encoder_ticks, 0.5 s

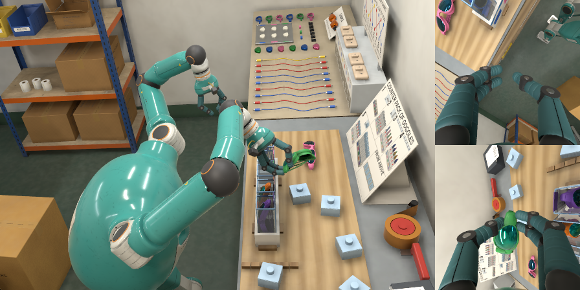R joints 152 32 -84 96 88 -101 -81, 484 45 306, 66 -23 -71, -72 5 -69, 16, tips 0 -13 144, 12 20 144, -12 19 147. L joints 125 140 -58 130 -53 111 -122, 228 422 269, 18 0 -98, -85 -50 -16, 16, tips 0 17 145, 12 -16 146, -12 -16 147. Torso joints 410. Base. Camera 470 -1032 1220, -14 79 -60, 99 9 -11
3773,2413,1092,3135,3047,895,1128,16,0,-13,144,12,20,144,-12,19,147,3475,3636,1388,3530,1444,3309,659,16,0,17,145,12,-16,146,-12,-16,147,410,0,0,2048

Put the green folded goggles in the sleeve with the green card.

3861,2350,1113,3137,2988,895,559,1,0,12,131,12,5,139,-12,-9,134,3475,3636,1388,3530,1444,3309,659,16,0,17,145,12,-16,146,-12,-16,146,410,0,0,2048
